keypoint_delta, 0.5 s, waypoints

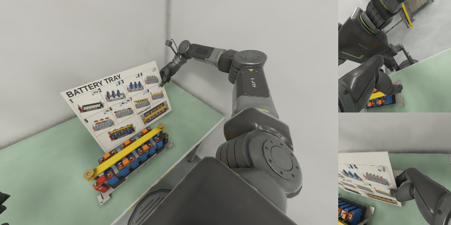R -30 376 549, -30 62 -73, -58 49 65, 0, tips 14 38 124, 23 52 126, 7 52 125, -10 43 56, -22 42 51. L -325 306 -6, 0 100 0, -78 0 62, 50, tips 15 -14 124, 24 -79 125, 6 -80 125, -10 -40 66, -21 -39 59. Base. Head -42 45. Camera 529, 3 74 67, 100 -4 0

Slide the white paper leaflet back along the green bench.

R501493506509498496498506507t500493500i500508500m500508500r500499502l501499501 L500500500504500497497500503t500501500i500500500m500500500r500501499l500500500 B500500500 E501500
